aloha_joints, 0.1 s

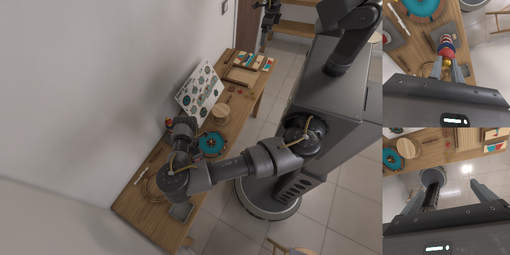R joints 156 53 -126 138 -77 39 168, 340 -347 504, 0 0 -100, 0 -100 0, 110. L joints 90 47 -102 119 -80 -6 -145, 440 312 239, 0 1 -100, -80 60 1, 21. Torso joints 889. Base. Camera 166 597 1118, 36 -41 -84, -87 -48 -14
[1.578, 0.828, -1.781, 2.085, -1.401, -0.103, -2.534, 0.19, 2.721, 0.922, -2.193, 2.413, -1.340, 0.684, 2.929, 1.00, 0.889, 0.000, 0.000, 0.000]

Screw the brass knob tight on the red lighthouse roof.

[1.580, 0.830, -1.782, 2.093, -1.399, -0.106, -2.826, 0.28, 2.722, 0.923, -2.193, 2.415, -1.341, 0.684, 2.929, 1.00, 0.889, 0.000, 0.000, 0.001]
